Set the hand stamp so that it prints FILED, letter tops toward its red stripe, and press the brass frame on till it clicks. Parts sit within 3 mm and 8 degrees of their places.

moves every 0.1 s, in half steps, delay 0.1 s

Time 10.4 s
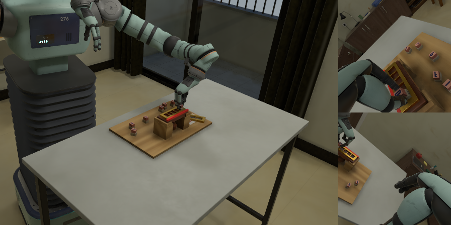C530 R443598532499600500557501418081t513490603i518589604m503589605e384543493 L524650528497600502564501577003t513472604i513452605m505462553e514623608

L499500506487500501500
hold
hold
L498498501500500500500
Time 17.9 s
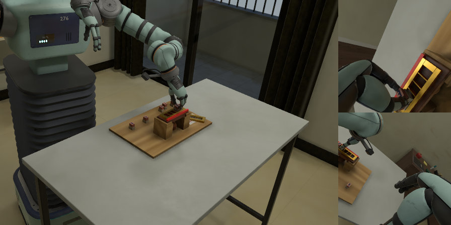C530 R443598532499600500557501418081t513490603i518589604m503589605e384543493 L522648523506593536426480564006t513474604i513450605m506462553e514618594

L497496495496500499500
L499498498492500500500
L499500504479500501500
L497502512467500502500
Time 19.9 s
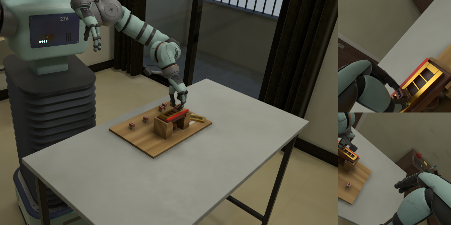C530 R443598532499600500557501418081t513490603i518589604m503589605e384543493 L522650525503600498426504567011t512478604i513446605m506462553e512626613

L498492501m500501504
L498480501i500498500m500500505
L497470503500508500500i500498500m500500505
L493468513500532500500m499500505
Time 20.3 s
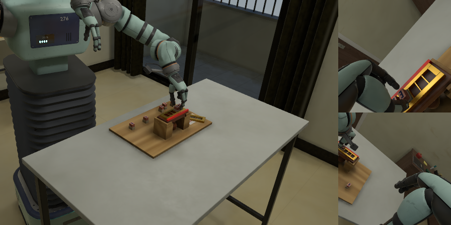C530 R443598532499600500557501418081t513490603i518589604m503589605e384543493 L522647525503600498428504569013t512479604i513443605m506463558e513625614

L490472524500556500500m500500502
L491480531500570500500m500500502e501486558
L490490533500578500500m500500502e496494552
L490498533502580500500e494498542
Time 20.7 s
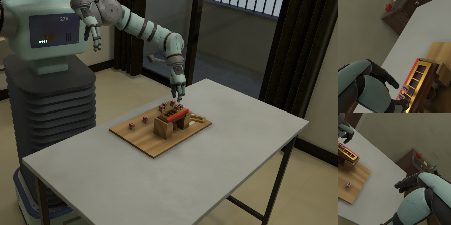C530 R443598532499600500557501418081t513490603i518589604m503589605e384543493 L520643531502600497470504595014t512479604i513442605m506463561e513621625

L490502533501580502500e494500527
L490504533501582502500m500500501e495504513
L488508534502582500500e498504500
L488510532502582500500e503502488
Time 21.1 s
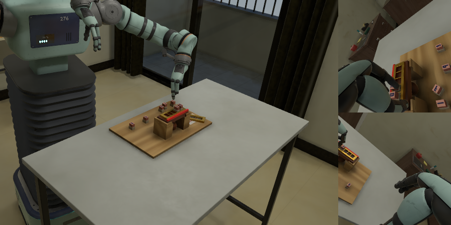C530 R443599532499600500557501418081t513490603i518589604m503589605e384543493 L518645538500600498530502595014t512479604i513442605m505463562e512621629

L488510532502580500500e505498479
L488510532502580500500e508496473
L488512532502582500500e509492469
L488512532502582500500e510488465
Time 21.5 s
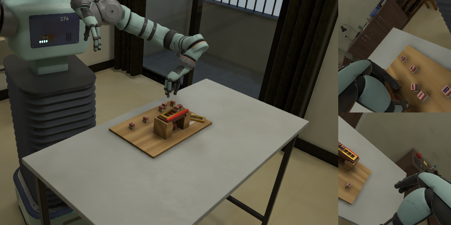C530 R443599532499600500557501418081t513490603i518589604m503589605e384543493 L515648545499600499579502561014t512479604i513442605m505463562e514621625

L490512533502580500500
L488516534502582499500
L488516534502582499500
L488516532502580499500
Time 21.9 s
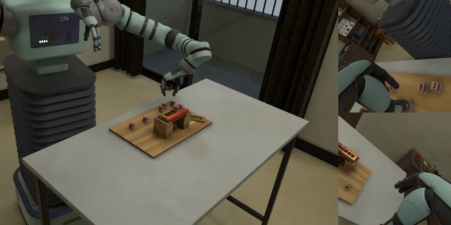C530 R443598532499600500557501418081t513490603i518589604m503589605e384543493 L513652553499600500600501504014t512479604i513442605m505463562e516617619

L488518532500580498500e514466477
L488522532500580498500e515454481
L491522531500576498500e513456480
L492520527500562498500e508468483
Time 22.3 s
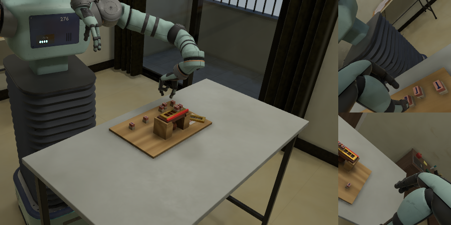C530 R443598532499600500557500418081t513490603i518589604m503589605e384543493 L512657560500600500585500447014t512479604i513442605m505463562e519608616

L491522522500548498500e505482487
L493520513500528500500e502494490
L497518505502510500500e500504492
hold
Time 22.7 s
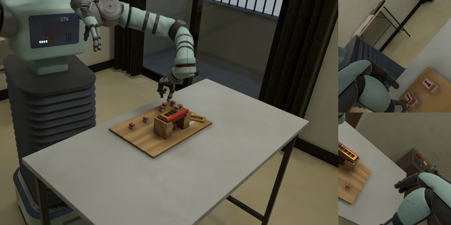C530 R443598532499600500557501418081t513490603i518589604m503589605e384543493 L511662563500600500570500428014t512479604i513442605m505463562e519606614

L498500500
hold
hold
L496504501498496500500
L494514501498494500500
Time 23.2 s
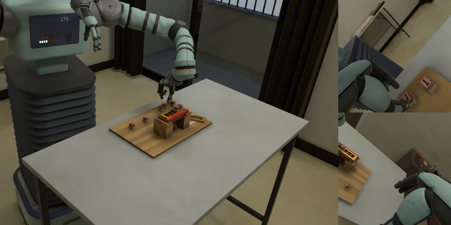C530 R443598532499600500557501418081t513490603i518589604m503589605e384543493 L511663563500600501570500429014t512479604i513442605m505463562e519607614

L496518501
L498518501t501498500i500502500
L498512501t501496500i500504500
L498506500
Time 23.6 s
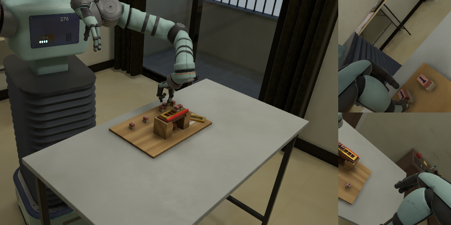C530 R443598532499600500557501418081t513490603i518589604m503589605e384543493 L510667563500600500571500430013t513478604i513443605m505463562e518610614

L498502500t500496500i500504500
Lt500497500i500504500
Lt500497500i500504500
Lt500499500i500502500
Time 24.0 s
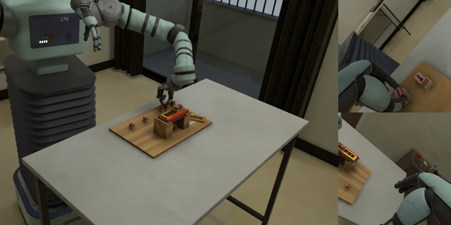C530 R443598532499600500557501418081t513490603i518589604m503589605e384543493 L510668563500600500571500430007t513474604i513447605m505463562e518611614

L496494501t500495498i500505498m500500499
L496486501t500491497i501509497m500500497
L498472500500498500500t501490497
L499450496500490500500t501490497i502509497m500500497
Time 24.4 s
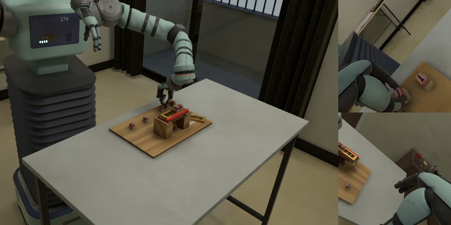C530 R443599532499600500557501418081t513490603i518589604m503589605e384543493 L510667563500600500572500430005t513473604i513448605m505463561e519609615

L500430490498478500500m500500497
L501426480494452499500
L503434472492430500500i501509497m500500497
L503448468490422500500
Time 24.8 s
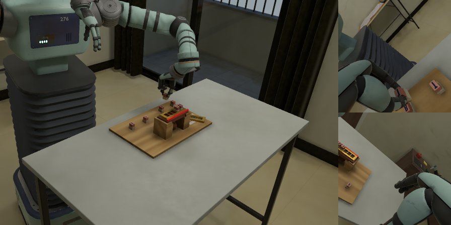C530 R443598532499600500557501418081t513490603i518589604m503589605e384543493 L511653559502600497588497452005t513473604i514449605m506463557e520600618

L502460466490418498500
L502466464491418496500m500500498
L502472464491418496500
L503476462491418494500
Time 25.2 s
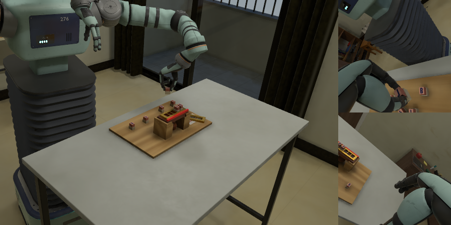C530 R443598532499600500557501418081t513490603i518589604m503589605e384543493 L512645551507600493599493511005t513473604i513449605m506463555e519596626

L503480462492418492500m500499498
L503482462494418490500
L503484462496418491500
L501488461496418491500
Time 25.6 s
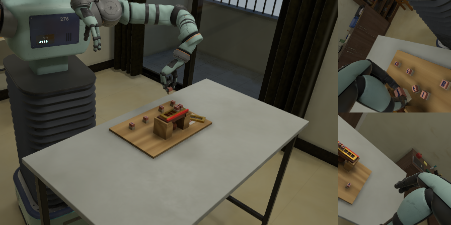C530 R443598532499600500557501418081t513490603i518589604m503589605e384543493 L514641542517598498573489567005t513473604i513449605m506462553e519592630

L501490461496418489500
L501492459498418489500
L502492457500418490500
L504494458502418490500
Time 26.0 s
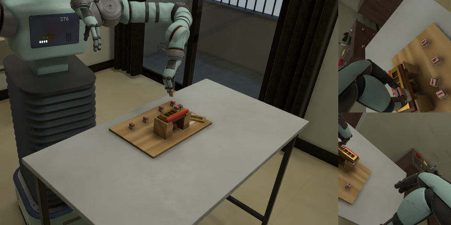C530 R443598532499600500557501418081t513490603i518589604m503589605e384543493 L515640534522597510519486597005t513473604i513449605m506462553e520591623

L504494458505418489500
L503496460506418491500
L505498462506422491500
L504502466506430491500
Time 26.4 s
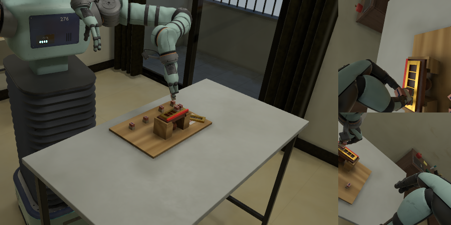C530 R443598532499600500557501418081t513490603i518589604m503589605e384543493 L517639526515595527459482589005t513473604i513449605m506462553e521592604

L503506472508442494500
L500516482505458497500
L501522488503474497500
L499522494500488498500
